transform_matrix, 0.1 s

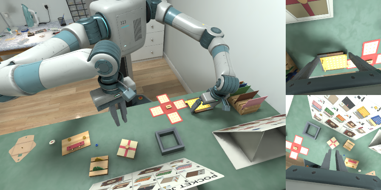R 513 -408 259, 1 -2 -100, -21 -98 2, 18. L 644 54 35, -26 15 -95, -50 -87 0, 128. Base. Camera 804 -549 707, -52 46 -72, 70 71 -4
right matrix: 0.977 -0.212 0.006 0.513 -0.212 -0.977 -0.022 -0.408 0.011 0.021 -1.000 0.259; gripper: 0.018
left matrix: 0.827 -0.497 -0.263 0.644 -0.473 -0.868 0.151 0.054 -0.303 0.000 -0.953 0.035; gripper: 0.128
base: 0.000 0.000 0.000

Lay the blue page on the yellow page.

right matrix: 0.977 -0.212 0.007 0.513 -0.212 -0.977 -0.023 -0.408 0.011 0.021 -1.000 0.259
left matrix: 0.837 -0.497 -0.229 0.646 -0.478 -0.868 0.134 0.062 -0.265 -0.003 -0.964 0.062
